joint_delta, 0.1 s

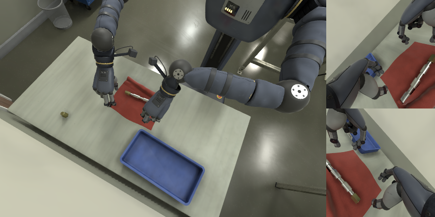R joints 53 52 -53 94 65 -58 6, 612 -257 934, 5 3 -100, 88 46 6, 58, tips 15 9 124, 24 82 125, 6 83 125, -10 40 66, -22 39 60. L joints 81 9 -91 86 -137 73 -106, 589 -78 942, 4 -1 -100, -98 18 -4, 35, tips 15 -22 124, 24 -72 125, 7 -72 125, -10 -40 66, -21 -39 60. Torso joints 707. Camera 756 48 1536, -33 -16 -93, -54 84 5

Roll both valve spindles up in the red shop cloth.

R500484495467497509481481t500511500i500493500m500489500r500500500l500500500 L489465494432494469485499t500500500i500500500m500500499r500500499l500500500
